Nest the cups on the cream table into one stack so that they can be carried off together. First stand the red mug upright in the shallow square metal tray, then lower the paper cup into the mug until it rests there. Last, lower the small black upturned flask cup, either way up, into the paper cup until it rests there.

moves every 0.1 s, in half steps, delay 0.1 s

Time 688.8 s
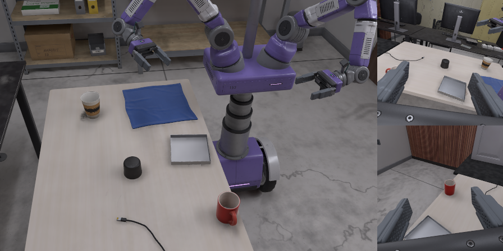C541 R483671528565528430431483429094e496602584 L619679511406510468468499595094e673611572

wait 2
R504506499499496504500
R508516497497490509500
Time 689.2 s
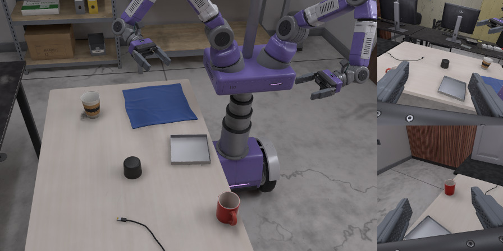C541 R483671528565528430431483429094e496602584 L619679511406510468468499595094e673611572

R513526496496482516500
R518536495493474521500
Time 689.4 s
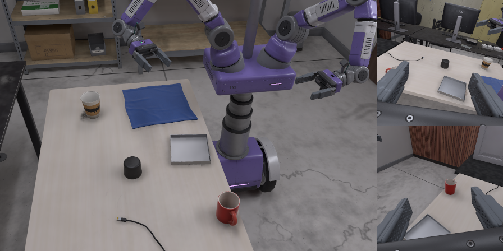C541 R484672528567529432434480427094e496603584 L619679511406510468468499595094e673611572

R521544495491468527500
R523552494488460533500
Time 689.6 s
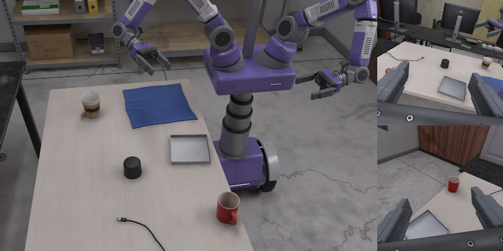C541 R486676527571533438443474422094e494604583 L619679511406510468468499595094e673611572

R525562494485452536500
R525568494479444539500
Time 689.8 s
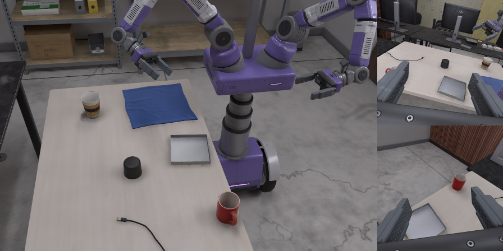C541 R489682527575540447460464416094e493606581 L619679511406510468468499595094e673611572

R524574492474434542500e487526459
R521578490467426543500e489528451
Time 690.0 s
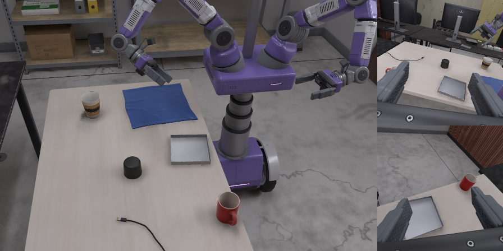C541 R492690526578548460484453413094e490609578 L619679511406510468468499595094e673611572

R517580486461418543500
R511584480458410543500
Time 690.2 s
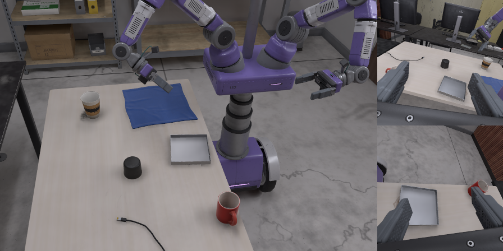C541 R494698525579557476517443420094e489612572 L619679511406510468468499595094e673611572

R507584470454404539500
R505580457451396536500e506534436
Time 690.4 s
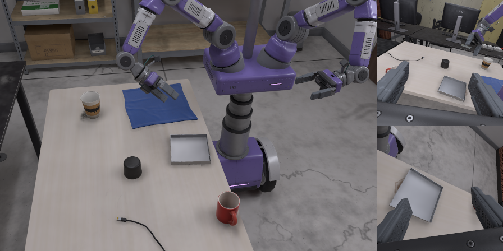C541 R495708523574567493552437442094e487616567 L619679511406510468468499595094e673611572

R503578445447390535500e516532432
R504574429447384532500e520532433
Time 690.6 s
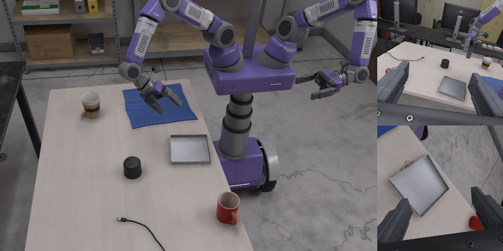C541 R496717518564577507576439480094e487620560 L619679511406511468468499595094e673611572

R507568415448380528500e526534433
R514558402448378525500e534532433
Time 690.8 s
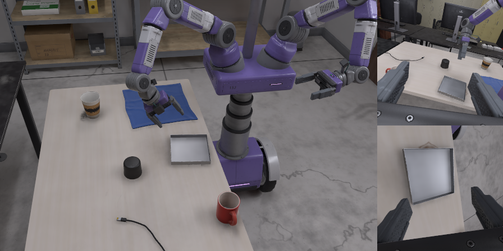C541 R496725511548586515582449528094e489624552 L619679511406510468468499595094e673611572

R525550391451378522500e540532436
R539540382454378522500
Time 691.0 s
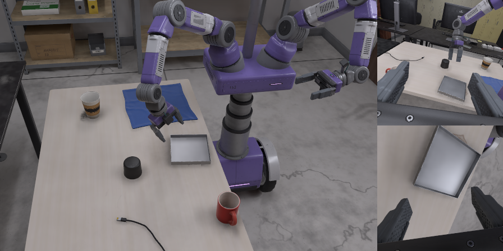C541 R497732500532593517561466571094e493628545 L619679511406511468468499595094e673611572

R550532379457378522500
R564522379459382522500
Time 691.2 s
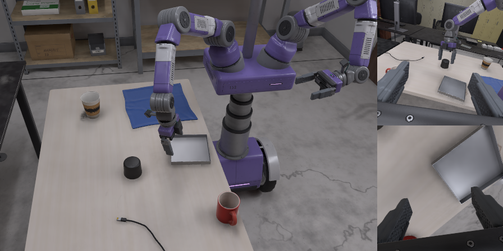C541 R501737487517598511522485596094e497632538 L619679511406510468468499595094e673611572

R577514383462388522500
R586506391465396522500e560518458
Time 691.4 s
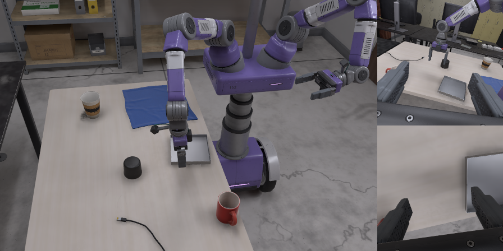C541 R508740473506600501477500597094e503636532 L619679511406511468468499595094e673611572

R590502401468402522500e560516464
R592496413471410522500
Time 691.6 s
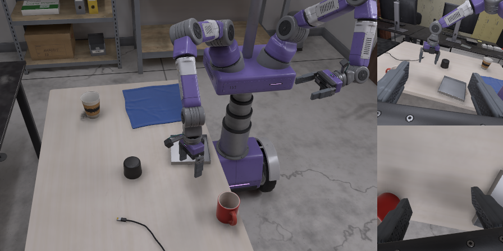C541 R518741461500599489440509579094e509638527 L619679511406511468468499595094e673611572

R591492426473422519500
R584492439478432517500
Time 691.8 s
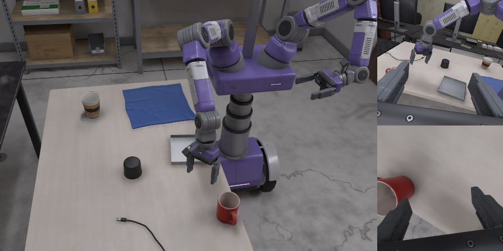C541 R528741451498597478415510552094e515640523 L619679511406510468468499595094e673611572

R575492451482442516500
R563492463485454513500
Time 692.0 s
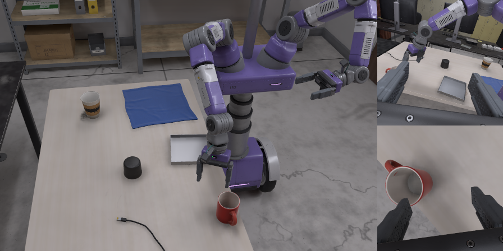C541 R537740444498595469404507526094e520642521 L619679511406510468468499595094e673611572

R548494474487466510500
R534496485492478506500
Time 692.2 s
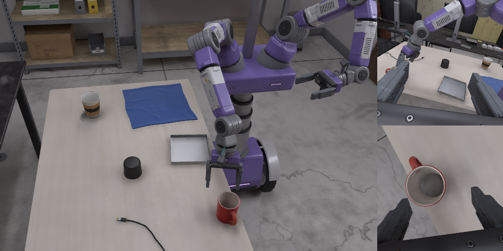C541 R545739439500593463400503508094e523643520 L619679511406510468468499595094e673611572

R517498491496490501500
hold
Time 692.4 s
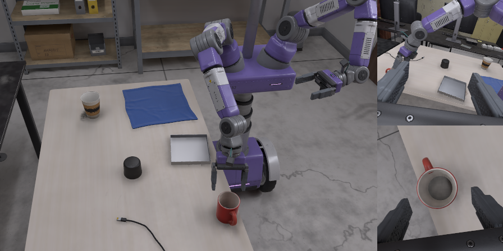C541 R549738437501592460400500498094e525643519 L619679511406510468468499595094e673611572

R500500500
R499500501500500500500
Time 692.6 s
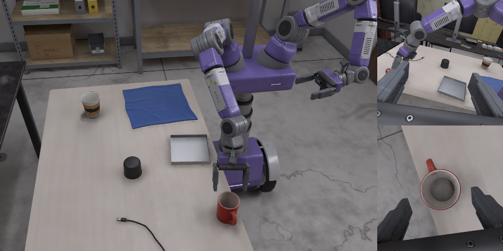C541 R549738437501591460400500497094e526644519 L619679511406510468468499595094e673611572

hold
R499506499
R500524494
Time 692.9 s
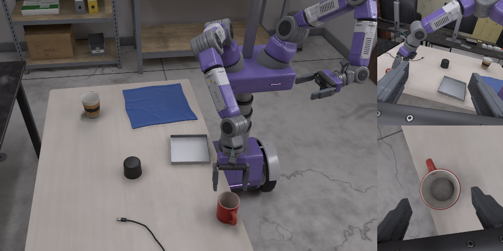C541 R549738437501591460400500497094e525643519 L619679511406510468468499595094e673611572

R501542490
R503554483
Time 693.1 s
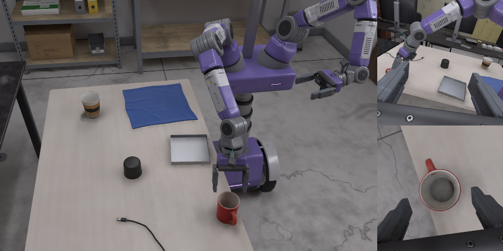C541 R549741436501591460400500497094e526645518 L619679511406510468468499595094e673611572

R501556479
R501554479
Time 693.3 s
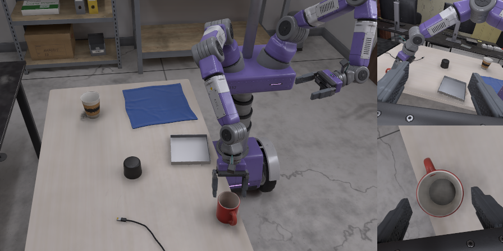C541 R550746434501591460400500497094e527651516 L619679511406510468468499595094e673611572

R501546479
R500534483
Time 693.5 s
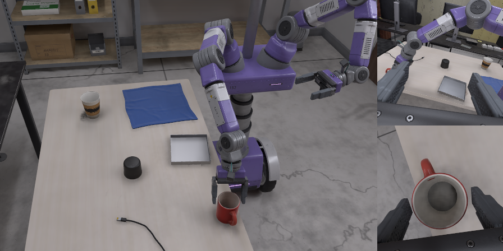C541 R550753432501592460400500497094e529658515 L619679511406511468468499595094e673611572

R498522490
hold
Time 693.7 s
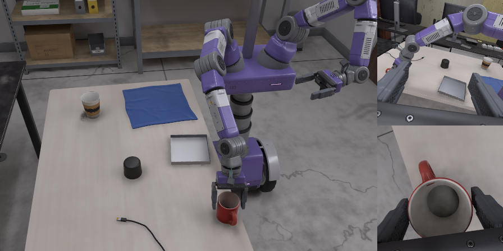C541 R550757430501592460400500497094e530663514 L619679511406511468468499595094e673611572

R501502499
hold
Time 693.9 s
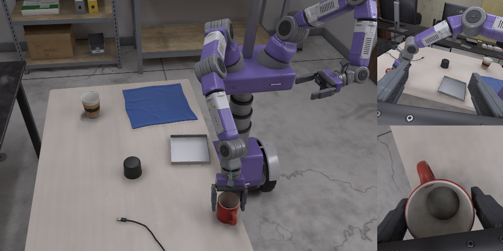C541 R550758430501592460400500497094e530665514 L619679511406510468468499595094e673611572

R500500500
R500500500500500500478
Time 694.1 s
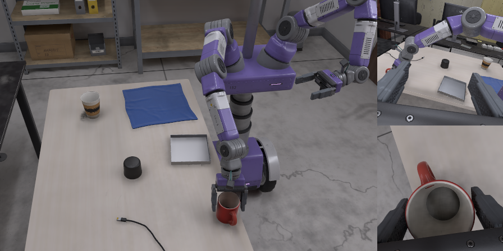C541 R550758430501591460400500497094e531665514 L619679511406510468468499595094e673611572

hold
hold
hold
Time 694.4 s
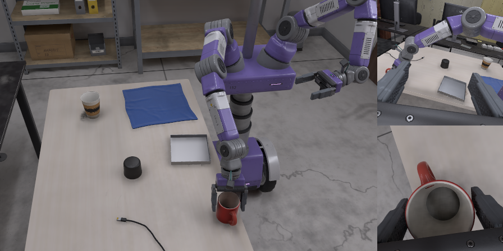C541 R550758430501591460400500497093e531665514 L619679511406510468468499595094e673611572

hold
hold
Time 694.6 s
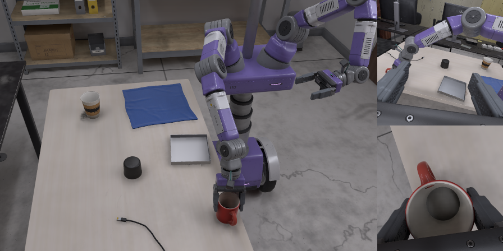C541 R550758430501591460400500497081e530665514 L619679511406510468468499595094e673611572

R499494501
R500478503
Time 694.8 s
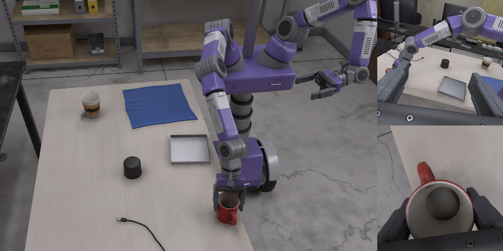C541 R550758430501591460400500497081e530665514 L619679511406510468468499595094e673611572

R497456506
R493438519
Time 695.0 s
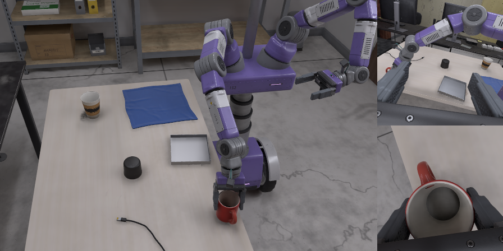C541 R550755430501591460400500497081e530663514 L619679511406510468468499595094e673611572

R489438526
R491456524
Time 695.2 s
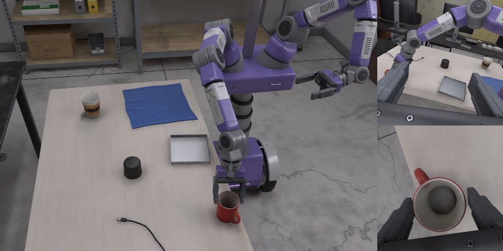C541 R549748432501591459400500497083e528656515 L619679511406510468468499595094e673611572

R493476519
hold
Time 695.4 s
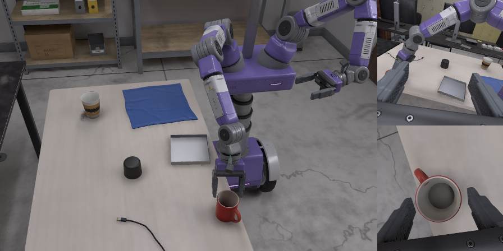C541 R548743435501591459400500497083e526649517 L619679511406510468468499595094e673611572

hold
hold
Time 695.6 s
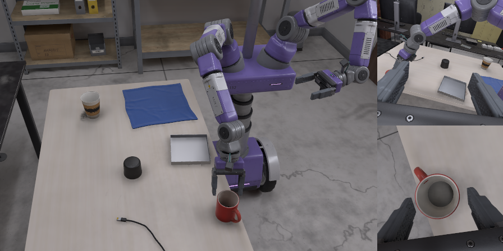C541 R547743435501591459400500497082e525647518 L619679511406510468468499595094e673611572

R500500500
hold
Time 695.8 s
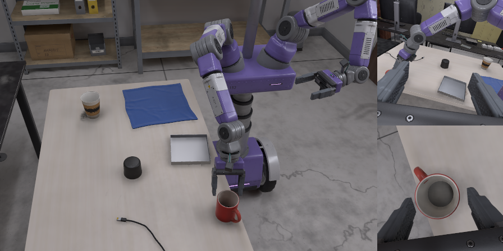C541 R547743435501591460400500497082e525648518 L619679511406510468468499595094e673611572

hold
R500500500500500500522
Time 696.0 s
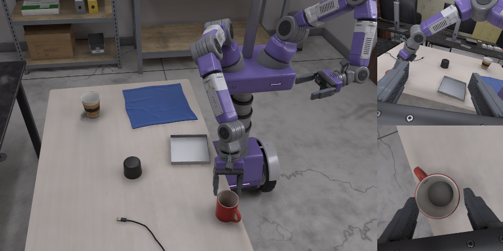C541 R547743435501591460400500497072e525648518 L619679511406510468468499595094e673611572

hold
hold
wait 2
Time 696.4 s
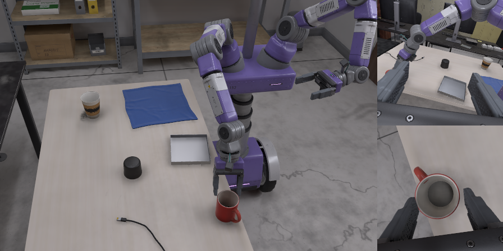C541 R547743435501591460400500497076e525648518 L619679511406510468468499595094e673611572

hold
hold
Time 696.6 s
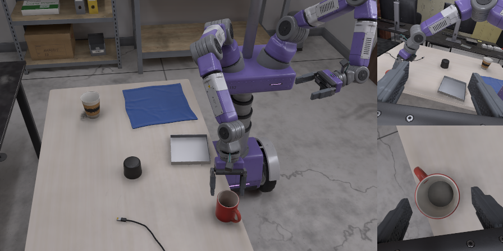C541 R547743435501591460400500497094e525648518 L619679511406510468468499595094e673611572

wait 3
R506512503
R510526504
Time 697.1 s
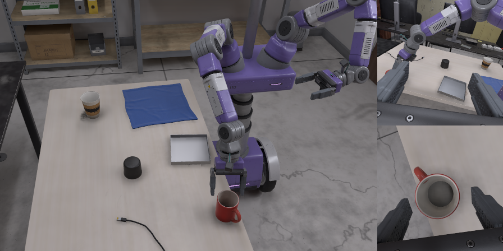C541 R547743435501591460400500497094e525648518 L619679511406510468468499595094e673611572

R510538496
R504546484
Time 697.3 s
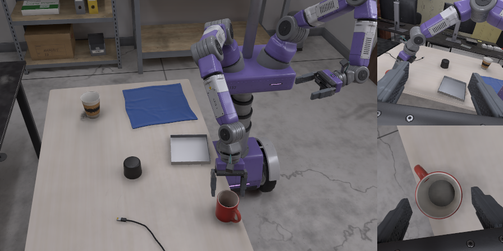C541 R549746436501592460400500497094e526649517 L619679511406510468468499595094e673611572

R500544480
R500538483
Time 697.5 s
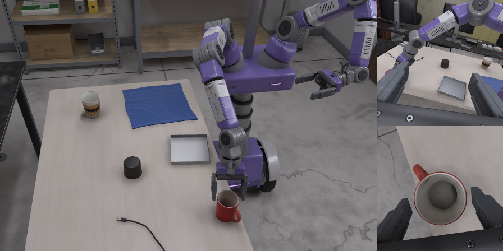C541 R549751434501592460400500497094e528654516 L619679511406510468468499595094e673611572

R501528487
R501522490
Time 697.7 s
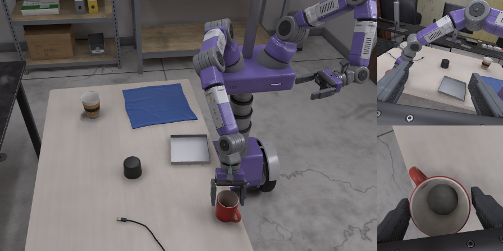C541 R549755432501592460400500497094e529659515 L619679511406511468468499595094e673611572

R500512494
hold
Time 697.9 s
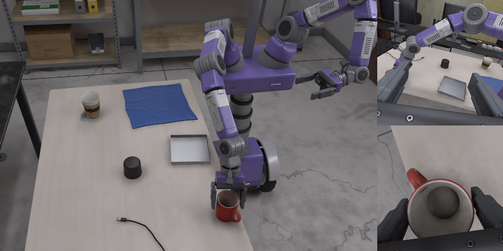C541 R549758431501592460400500497094e530663515 L619679511406510468468499595094e673611572

hold
hold
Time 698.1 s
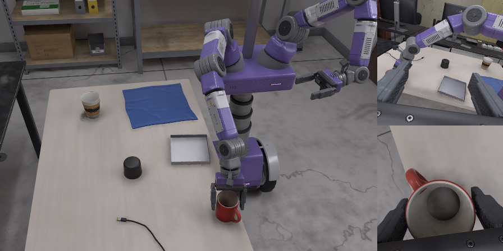C541 R549758431501591460400500497094e530663514 L619679511406510468468499595094e673611572

R500500500500500500478
hold
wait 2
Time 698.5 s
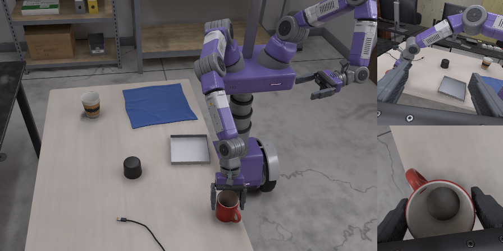C541 R549758431501591460400500497094e530663514 L619679511406510468468499595094e673611572

hold
hold
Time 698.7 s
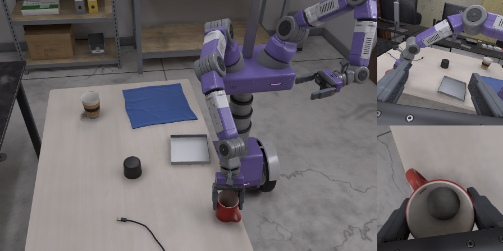C541 R549758431501591460400500497082e530663514 L619679511406510468468499595094e673611572

R499490501
R499474501
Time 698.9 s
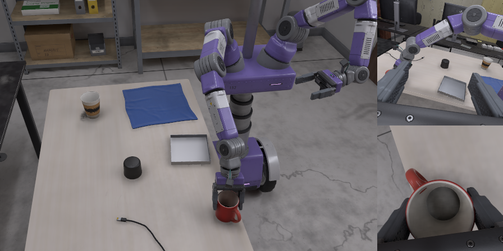C541 R549758431501591460400500497082e530663514 L619679511406510468468499595094e673611572

R496452507
R493436519
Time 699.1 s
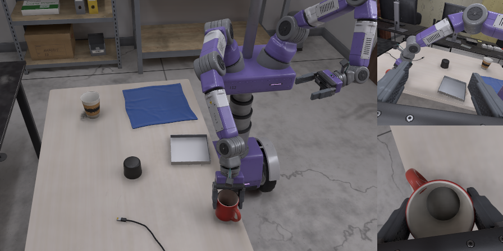C541 R549756431501592460400500497082e529661515 L619679511406510468468499595094e673611572

R491438524
R492456523
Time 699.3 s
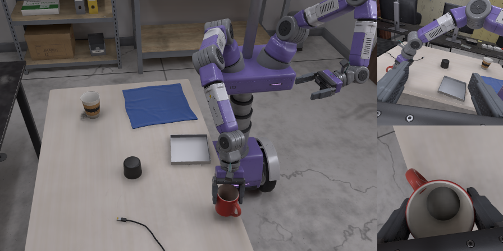C541 R548749433501591459400500497082e527654516 L619679511406510468468499595094e673611572

R493476516
hold
